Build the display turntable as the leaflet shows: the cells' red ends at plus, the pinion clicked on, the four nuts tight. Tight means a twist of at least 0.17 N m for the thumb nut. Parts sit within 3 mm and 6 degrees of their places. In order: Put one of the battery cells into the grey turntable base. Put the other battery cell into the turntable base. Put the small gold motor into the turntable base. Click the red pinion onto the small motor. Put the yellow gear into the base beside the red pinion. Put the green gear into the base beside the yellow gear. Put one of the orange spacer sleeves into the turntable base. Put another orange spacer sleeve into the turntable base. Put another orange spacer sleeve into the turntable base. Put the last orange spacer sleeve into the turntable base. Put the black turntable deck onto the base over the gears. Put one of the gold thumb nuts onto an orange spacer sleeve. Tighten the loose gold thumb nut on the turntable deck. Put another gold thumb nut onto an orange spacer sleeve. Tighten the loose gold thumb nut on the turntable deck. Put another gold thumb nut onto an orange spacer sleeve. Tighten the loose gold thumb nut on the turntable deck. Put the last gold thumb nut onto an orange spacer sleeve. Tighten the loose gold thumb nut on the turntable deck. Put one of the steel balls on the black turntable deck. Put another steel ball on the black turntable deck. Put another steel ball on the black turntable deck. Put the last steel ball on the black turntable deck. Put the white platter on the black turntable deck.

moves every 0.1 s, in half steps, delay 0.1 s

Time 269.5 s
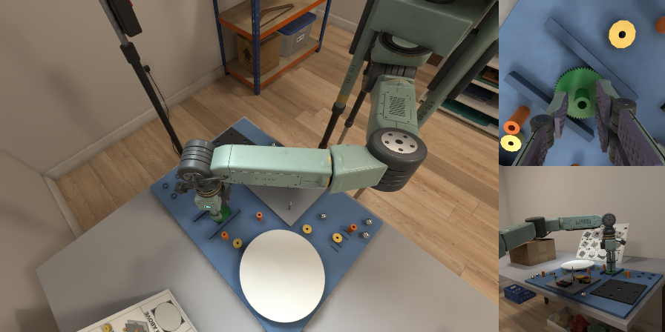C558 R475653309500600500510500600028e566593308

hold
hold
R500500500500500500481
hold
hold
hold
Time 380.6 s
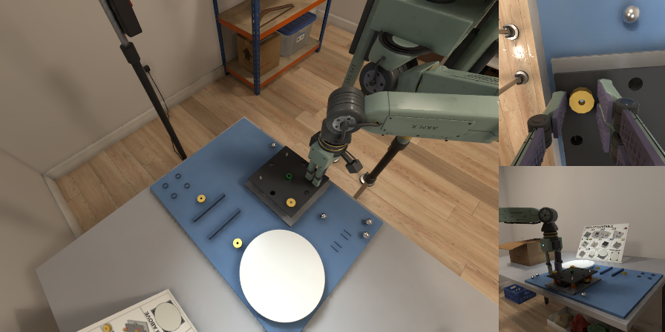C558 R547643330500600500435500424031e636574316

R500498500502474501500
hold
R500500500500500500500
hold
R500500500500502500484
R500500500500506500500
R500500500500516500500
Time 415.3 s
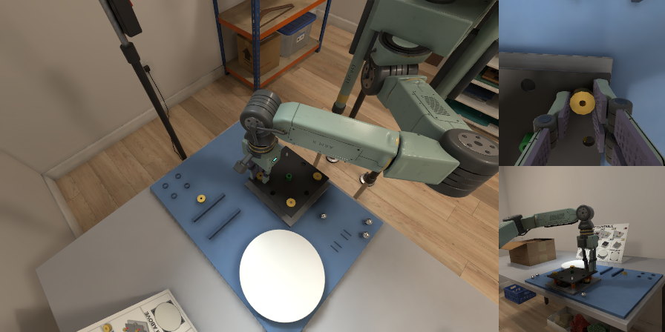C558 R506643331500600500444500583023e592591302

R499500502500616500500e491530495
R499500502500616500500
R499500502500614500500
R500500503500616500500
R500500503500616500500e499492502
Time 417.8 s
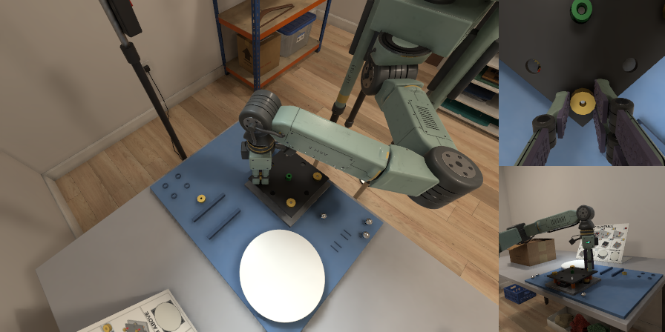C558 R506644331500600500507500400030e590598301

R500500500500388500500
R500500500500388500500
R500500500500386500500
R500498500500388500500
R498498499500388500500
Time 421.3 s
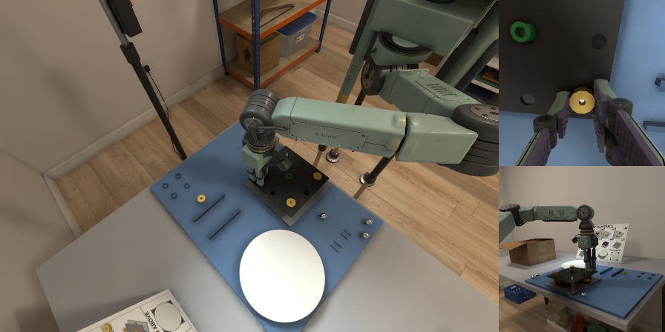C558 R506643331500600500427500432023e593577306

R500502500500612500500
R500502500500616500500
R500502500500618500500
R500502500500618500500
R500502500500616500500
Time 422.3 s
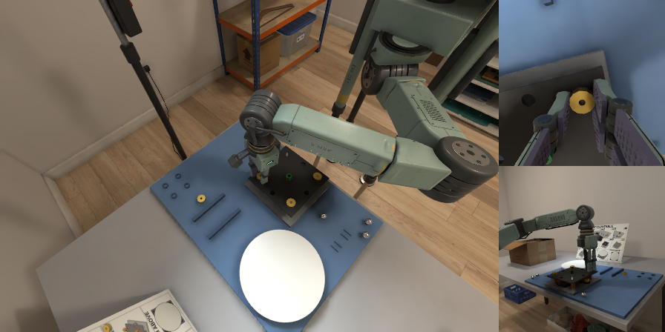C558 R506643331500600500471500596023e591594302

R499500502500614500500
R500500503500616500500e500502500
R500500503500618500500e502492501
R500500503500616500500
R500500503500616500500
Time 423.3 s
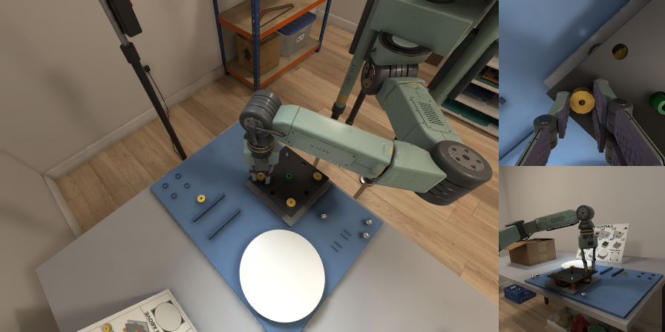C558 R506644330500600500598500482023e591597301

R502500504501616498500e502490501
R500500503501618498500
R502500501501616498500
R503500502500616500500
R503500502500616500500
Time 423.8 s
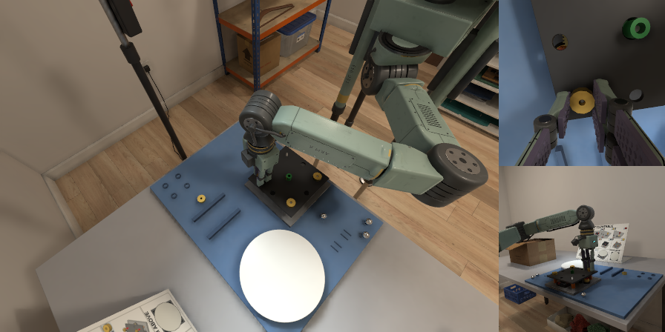C558 R506644331499600500536500407023e590598301

R503500502500608500500
R502500501500572497500
hold
hold
R502500501500500500500
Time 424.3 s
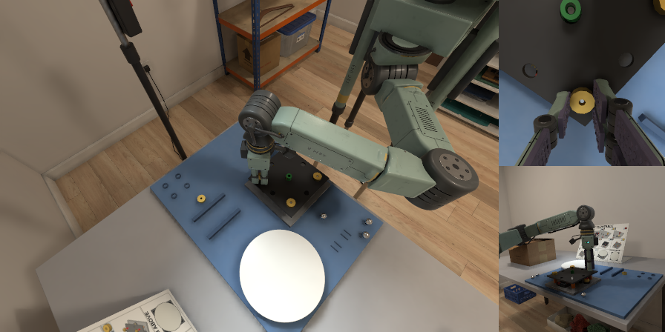C558 R506644331500600500485500401023e589601301

R502498501500496500514
R504498501500478500508
R504498501500452500500
R503500500500422500500
R500500500500400500500
R497500500500392500500
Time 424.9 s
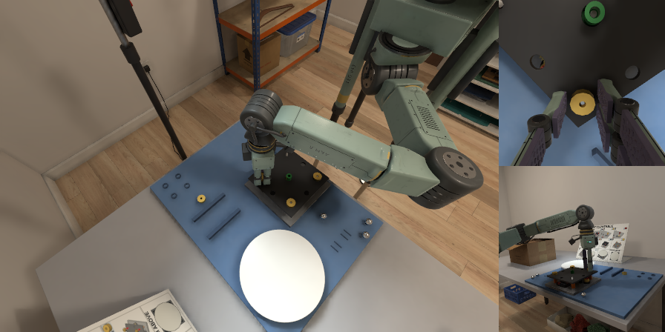C558 R506643331500600500525500403031e590598301

R497500500500388500500
R499502502500388500500
R500502500500390500500
R500500500500386500500
R500500500502386501500
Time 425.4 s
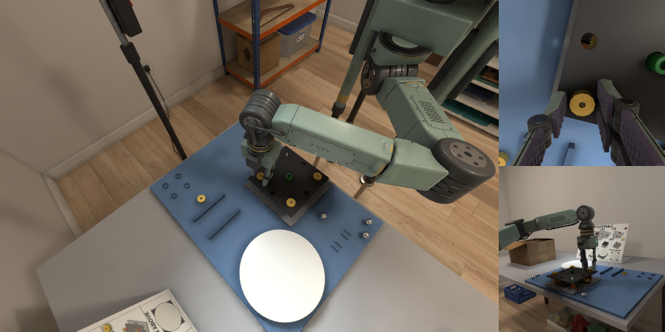C558 R506644331500600500594500467031e591592302

R501500498500386500500
R501500498500388500500
R500498500500386500500
R500500500500388500500
R500500500500388500500
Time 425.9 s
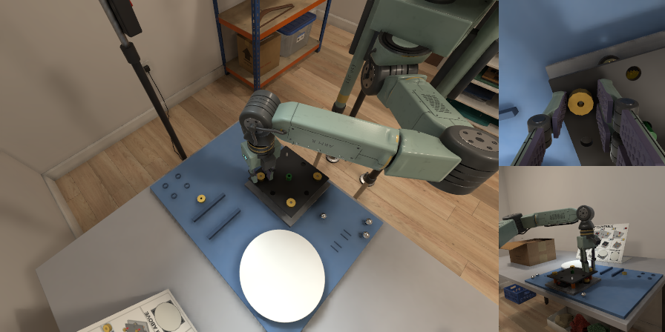C558 R506644331500600500578500562031e592584304

R502500501500390500500
R500500503499388502500e504474508
R500500500500388500500e500498500
R500500500500390500500
R498500499500386500500e498504499
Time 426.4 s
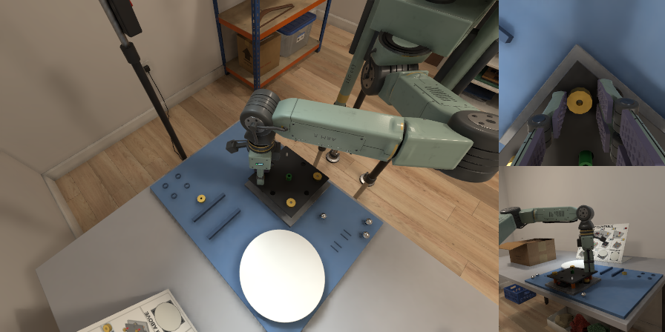C558 R506644331500600500492500600031e593580305

R499498502500386500500e501506498
R499498502502388501500
R500500500500388500500e501502498
R500500500500390500500e498504499
R500502500500388500500e500500500
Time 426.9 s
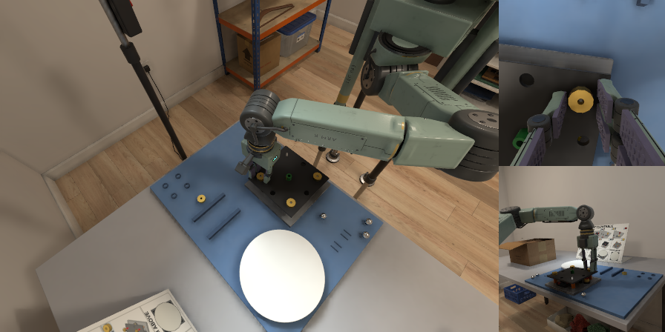C558 R506643331500600500412500547031e593580305

R501502498500386500500e498504499
R500500500500388500500
R500500500500388500500e499482507
R498498499500388500500
R498498499500396500500
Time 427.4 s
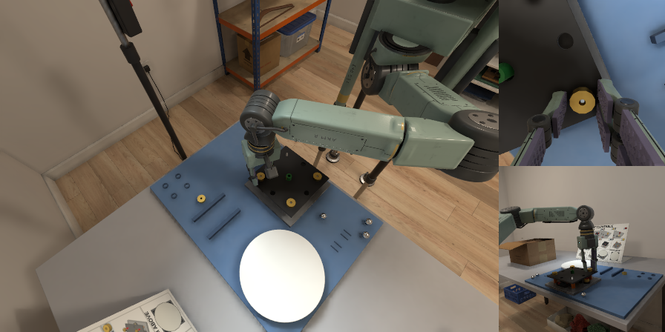C558 R506644331500600500412500452031e593577306

R500498497500430500500
R500500500
hold
R500500500500500500500
R500500500
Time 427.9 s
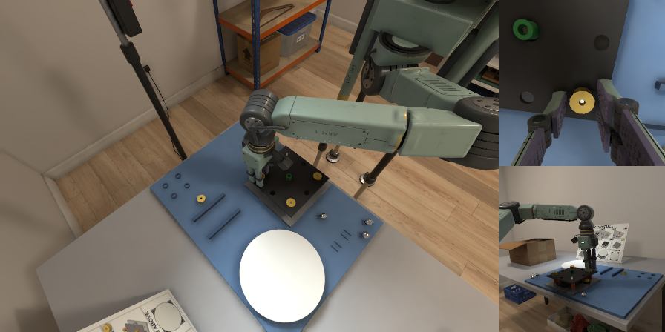C558 R506643331500600500439500421031e593574308

hold
R500500500500502500484
R500500500500506500500
R500500500500518500500
R499500502500554500500
R499500502500590500500
R499500502500610500500
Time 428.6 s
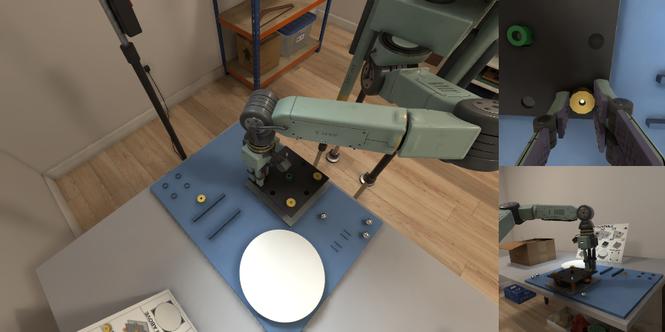C558 R506644331500600500421500439023e593577306

R500500500500616500500e497544485
R500500500500616500500
R500500500500616500500
R500500500500616500500
R500500500500616500500
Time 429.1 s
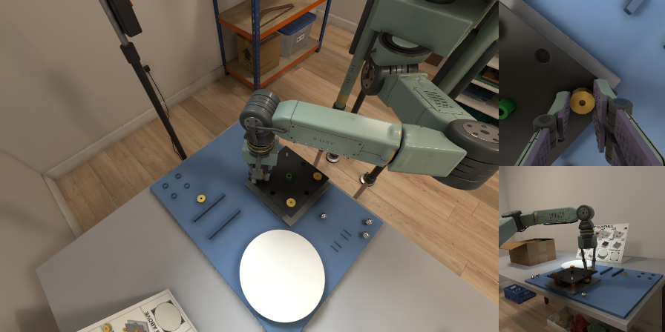C558 R506644331500600500406500535023e592586303

R499500502501616498500
R499500502501616498500
R500500503500616500500
R500500503502616501500
R500500503502616501500e494534495
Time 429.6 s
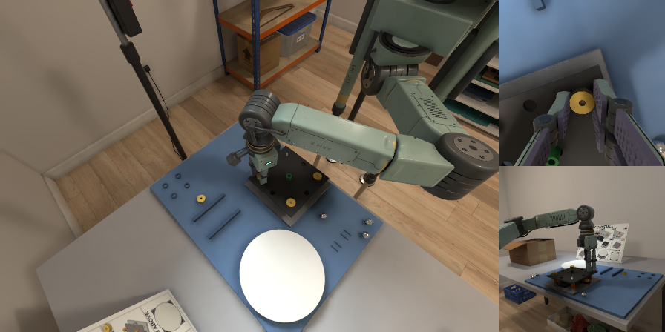C558 R506644331500600499480501598023e591593302

R500500503501616498500
R500500503501614498500
R500500503500616500500e503498500
R500500503500614500500e504488501
R500500503500616500500
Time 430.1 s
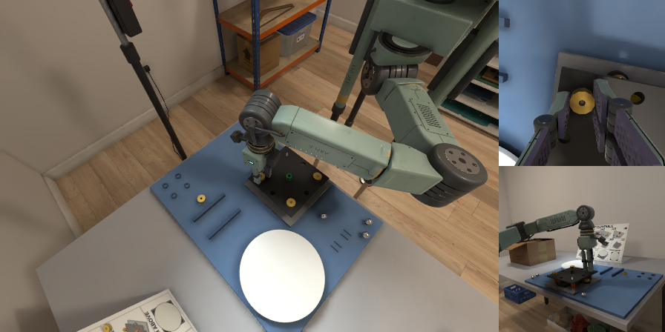C558 R506644331500600499574501568023e591596301

R502500501501614498500
R502500501501618498500e502492501
R502500501501618498500
R502500501500614500500
R502498501500616500500
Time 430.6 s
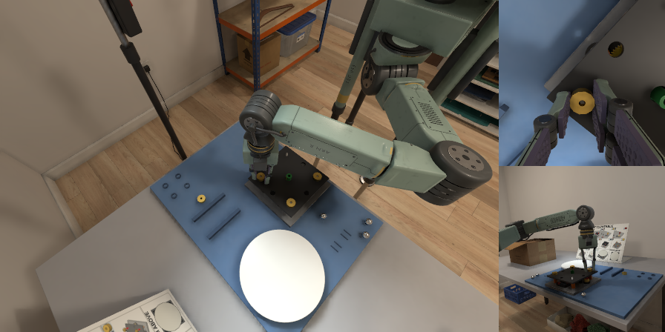C558 R506644331500600500596500473023e591597301

R502498501500614500500e500484503
R500498500500614500500
R500498500500616500500
R500498500500616500500
R500498500500610500500
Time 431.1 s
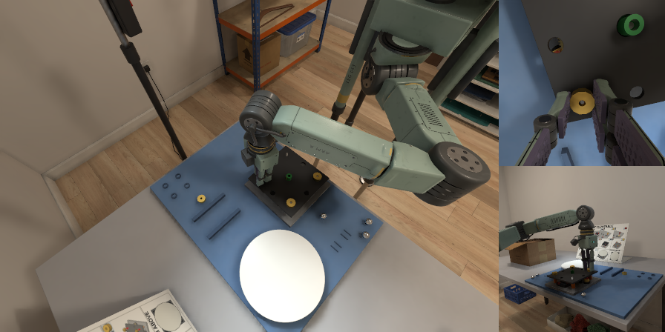C558 R506644331500600500528500404023e590598301

R500498500500570500500
hold
hold
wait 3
R499496502
hold
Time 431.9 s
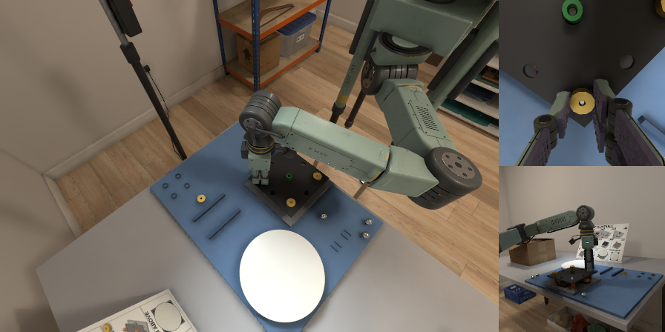C558 R506644331500600500487500401023e590600301

hold
R499496502500478500514
R499496502500452500508
R499496502499422502500
R500500500500402500500
R501502498500392500500
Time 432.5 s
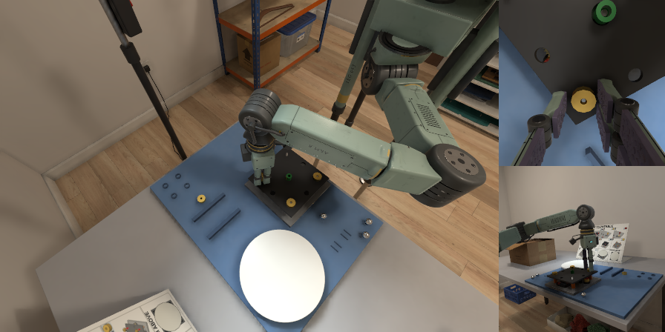C558 R506643331500600500534500406031e590597301

R501502498500386500500
R503500500500386500500
R502500501500390500500
R500500500500388500500
R500500500500386500500
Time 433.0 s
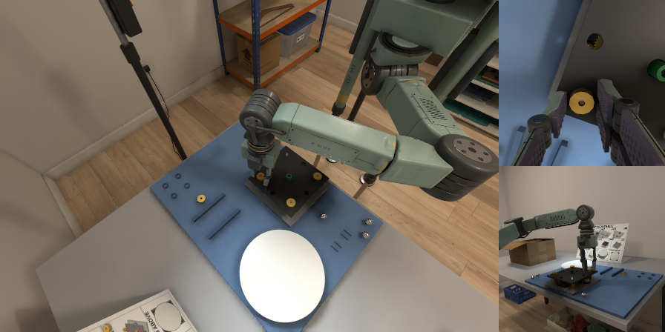C558 R506643331500600500597500477031e591590302

R500498500502386501500
R500500500500388500500e507464508
R500500500500390500500
R500498500500390500500
R502500501500388500500
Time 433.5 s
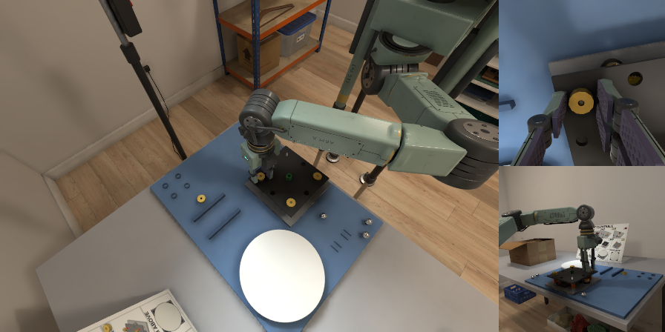C558 R506643331500600500572500570031e593582305

R500500500500388500500e503494502
R500500500500388500500e500502500
R498500499500390500500e502496501
R497498500500388500500e498502499
R499500502500390500500
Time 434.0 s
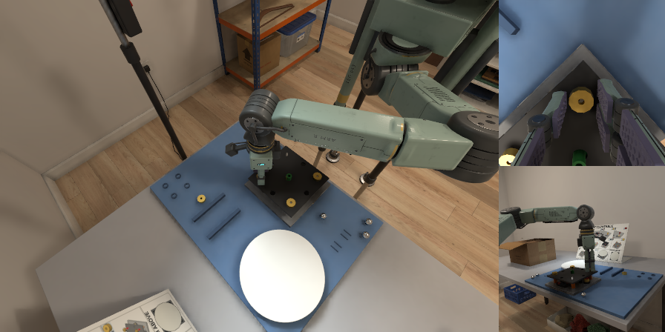C558 R506643331500600500481500598031e593580305

R500500500500388500500e501504498
R501500498500388500500e501504498
R500498500500386500500
R500500500500388500500e500502500
R500498500500390500500e501506498
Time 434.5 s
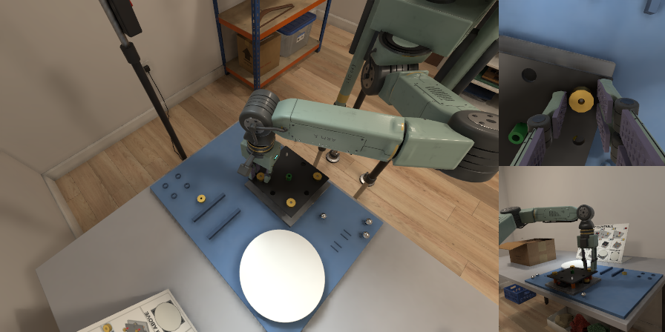C558 R506643331500600500407500538031e593579305

R500500500500388500500e500500500
R500500500500388500500e498502499
R500500500500394500500
R500502500500432500500e499498502
R500500500500474500500
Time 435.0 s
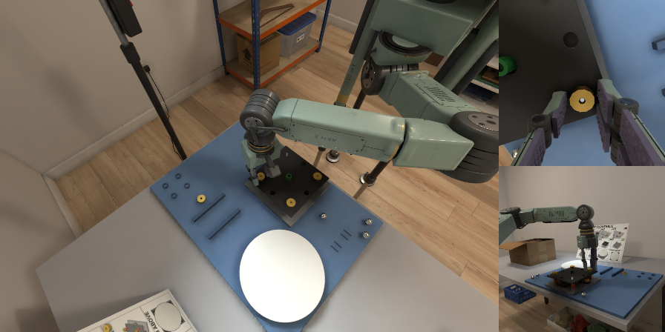C558 R506643331500600500412500453031e593579305

R500500500
hold
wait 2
R500502500
hold
hold
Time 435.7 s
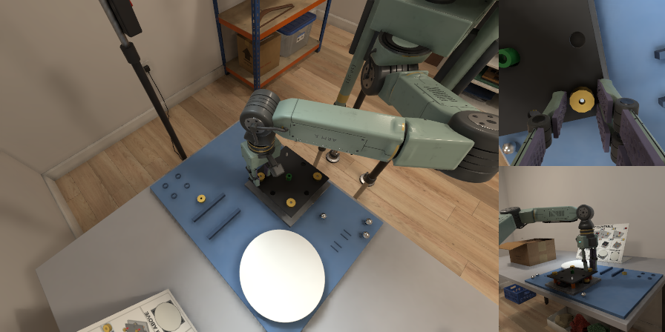C558 R506643331500600500413500452031e593580305

hold
R500500500500506500479
R502500501500518500500
R502500501500550500500
R500500500500584500500
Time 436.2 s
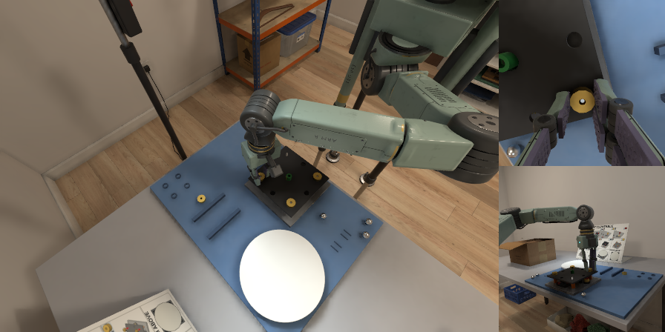C558 R506643331500600500406500466023e593581305

R500500500500606500500
R500500500500610500500
R500500500500608500500
R500500500500610500500
R499500502500612500500e493534492
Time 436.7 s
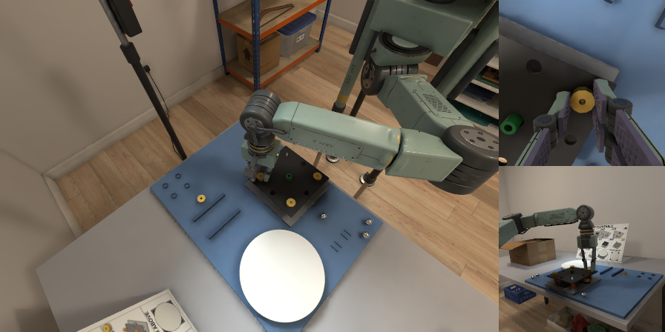C558 R506643331500600500417500556022e592588303

R500500503500610500500
R499502502500610500500
R499502502500608500500
R499500502500610500500
R499500502500608500500
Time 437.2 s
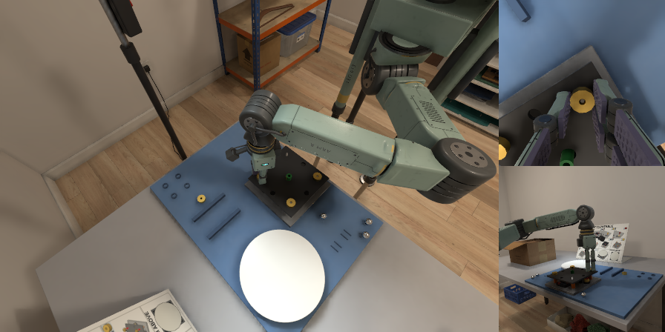C558 R506643331500600500499500600022e591595302

R500500503500612500500
R500500503500610500500e502492501
R500500503500610500500
R500500503500610500500
R500498503500610500500e498508499
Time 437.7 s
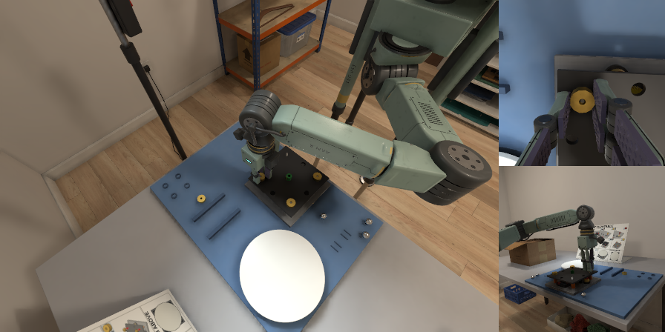C558 R506643331500600500583500556022e590597301

R499498502500610500500e502488501
R500500503500612500500
R500500503501610498500
R500500500501612498500
R500500500500612500500e503484502
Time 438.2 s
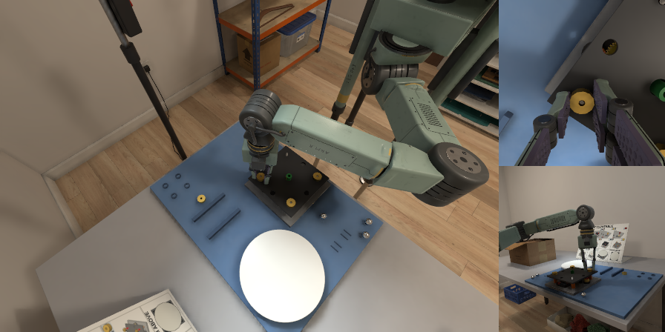C558 R506643331500600500594500465023e590598301

R500500500499612502500
R502500501500610500500
R500500500500610500500
R500500500500604500500
R499502502500570500500
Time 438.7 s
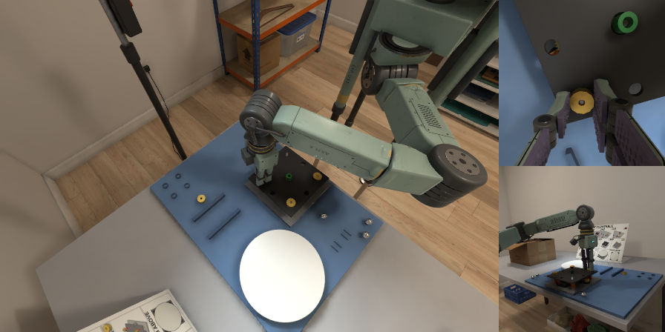C558 R506643331500600500525500403023e590599301

hold
hold
hold
R500502500500532500500
R502502501500556500500
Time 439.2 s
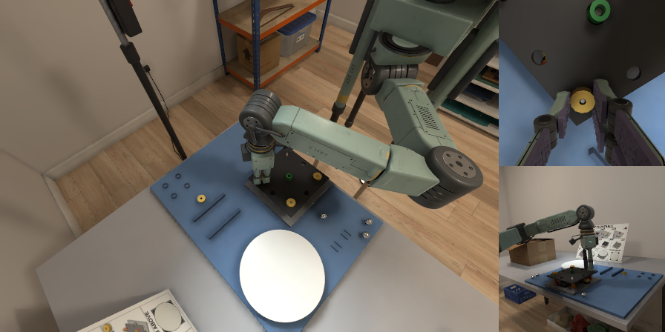C558 R506643331500600500506500400023e590600301

R502502501500546500500
R500500500500520500500
hold
hold
R499500502500500500514
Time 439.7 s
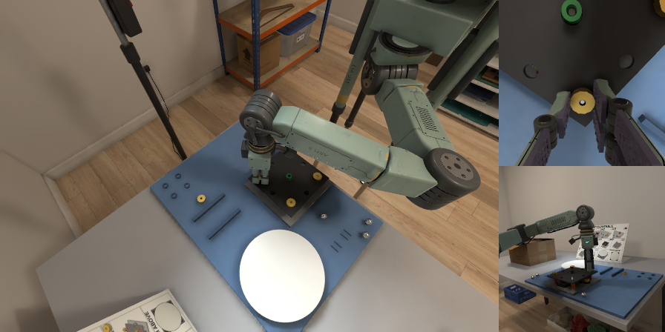C558 R506643331500600500486500401022e590601301

R499500502500500500513
R500500500
hold
R501498498
R502488501500498500500
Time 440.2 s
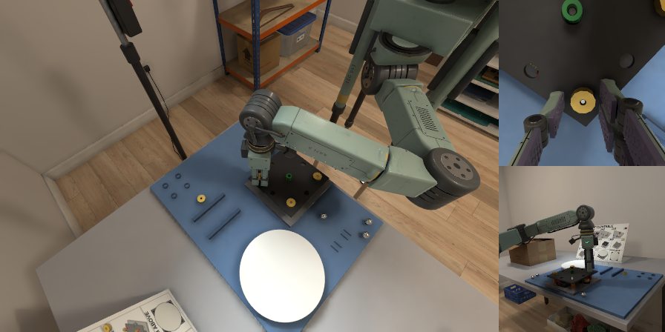C558 R506643331500600500486500401036e590600301

R500474500500492500500
R490464500500468500500e493464505
R475462496500442500500e487432513
R459474491500424500500e474430517
R444488487500416500500
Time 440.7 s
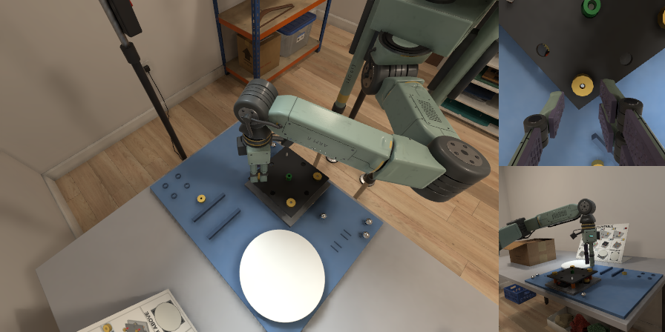C558 R502636330500600500521500402036e587589303

R438502484500414500500
R437508483500414500500
R437508483499412502500
R437508486499412502500
R440506486499412502500
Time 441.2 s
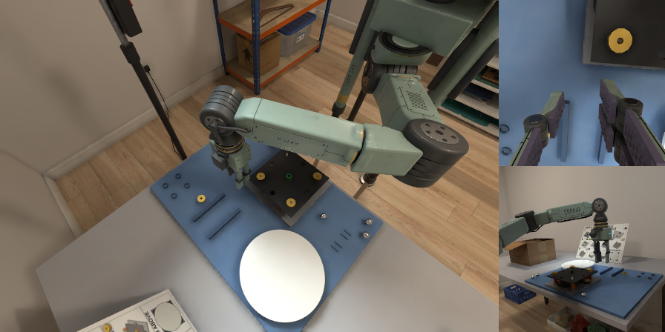C558 R486637326501600500584499445036e573585307

R442504487499414502500e452504516
R438504484499412502500
R437508483499412502500
R436512485499412502500
R440516488499412502500
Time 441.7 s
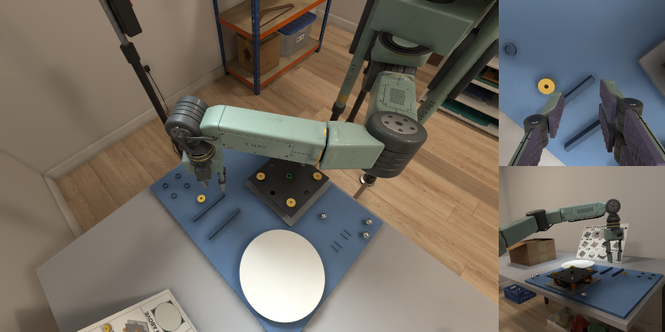C558 R470639322501600500598499520036e559585313

R449526490499412502500
R459536491499412502500
R473544492499418502500
R487546494499428502500
R494542498499448502500
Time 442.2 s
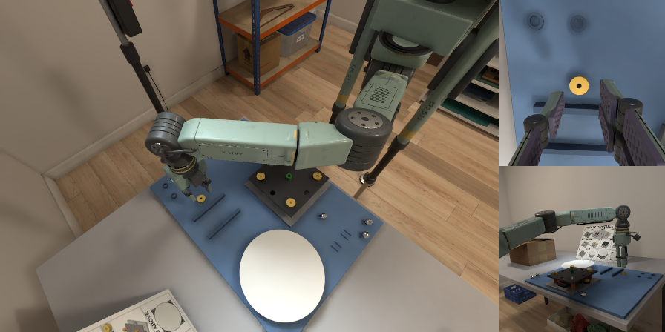C558 R461648320500600500560500580036e551588317

R497532500500470500500
R500518500500486500500
hold
hold
hold
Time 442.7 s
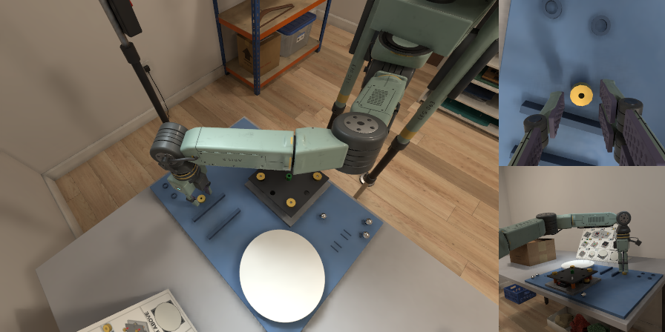C558 R461652320500600500547500588036e551590316

R498510499
R498520499
R498524499
R497518500
R499510502
R500504500
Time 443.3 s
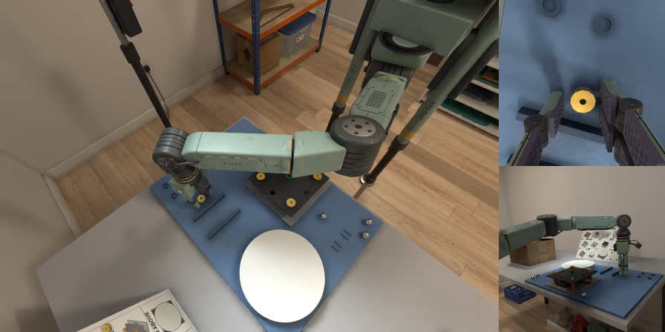C558 R460656320500600500547500588036e550592316

hold
hold
hold
R500500500500500500480
hold
hold
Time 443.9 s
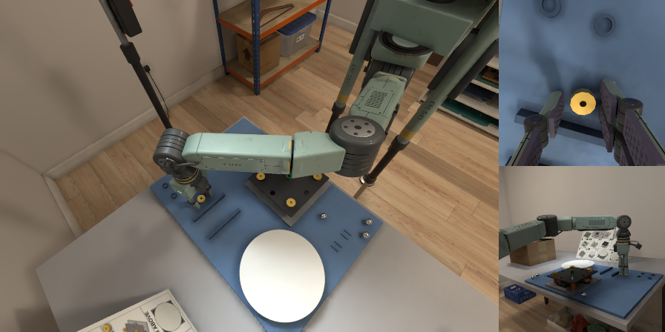C558 R460657320500600500547500588034e550592316

hold
hold
hold
R500498500
R500484500
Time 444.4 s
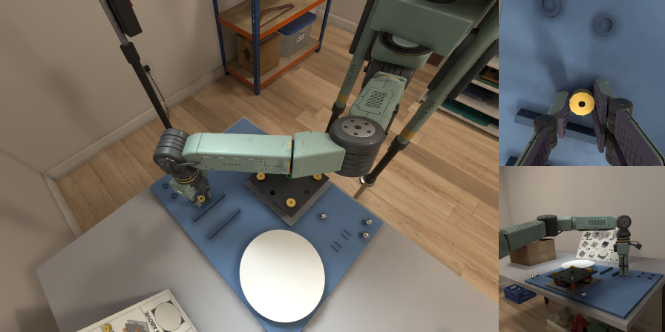C558 R460657320500600500547500588023e550592316

R500466500500496500500
R503442502500476500500
R512428507500452500500
R538426517500430500500
R565436528500416500500
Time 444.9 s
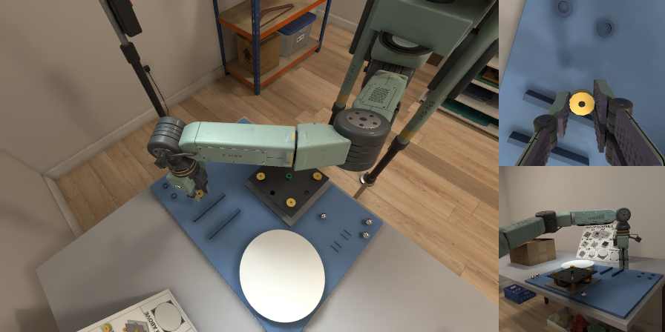C558 R462644321500600500527500596023e554584316

R587458538501408498500e578462472
R596480546501408498500e583482469
R599496545501410498500e580504466
R601498544501408498500e581500472
R601496544503410500500e578506475
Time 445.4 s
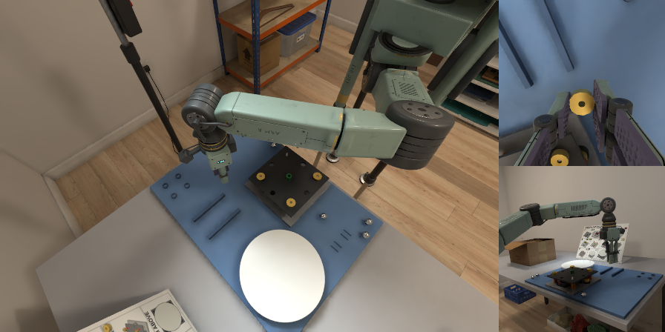C558 R484637331499600499450501587023e575578309

R604494546504408498500e579500481
R602492548502408497500e575508483
R598492550502408497500e572492493
R597496551501410498500e569500493
R595498547501412498500e569498496
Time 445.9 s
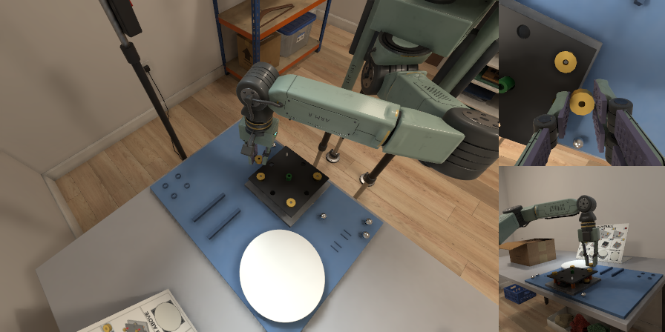C558 R510635343499600499403499523023e594577306

R587508538501420498500e567492502
R569518529501432498500
R542526518501454498500
R516524505503474500500
R503516500
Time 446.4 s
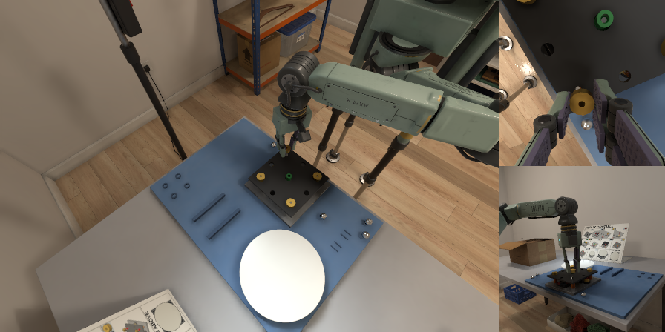C558 R527639351500600499406500466023e606575307

R500506500
R500502500500500500500
R500500500
hold
hold
R500504500
